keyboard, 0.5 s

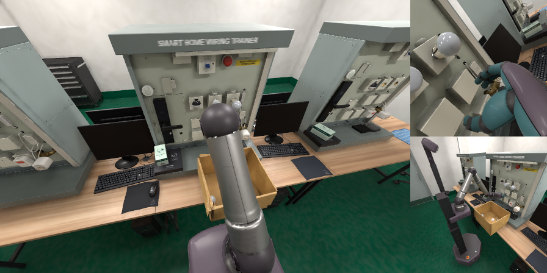R 123 536 673, -21 22 95, 96 -11 24, 61, tips 15 9 124, 23 85 125, 6 86 125, -10 40 66, -21 39 59. Base. Head -12 43. Camera 949, 0 68 73, 100 0 0

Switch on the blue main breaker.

> a57 r118 s2 i7 q4 j6 x16 thumb 0 3 0 index 0 -8 0 middle 0 -7 0
